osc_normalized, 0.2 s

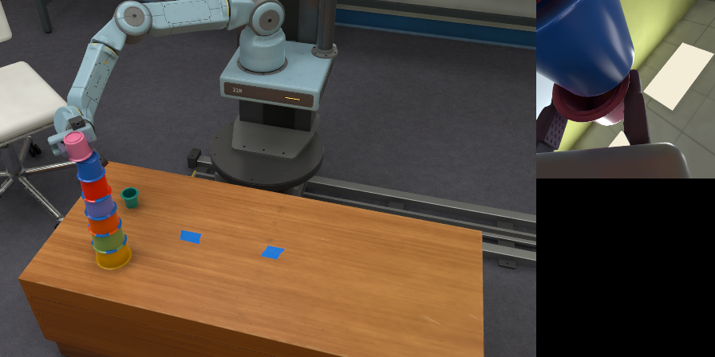R 744 -232 770, 70 66 28, -70 71 8, 49. Base. Camera 1643 444 1582, -73 -19 -66, -26 97 0

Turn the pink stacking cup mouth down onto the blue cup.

[-0.003, 0.051, -0.013, 0.053, 0.042, 0.000, -0.25, 0.000, 0.000, 0.000]
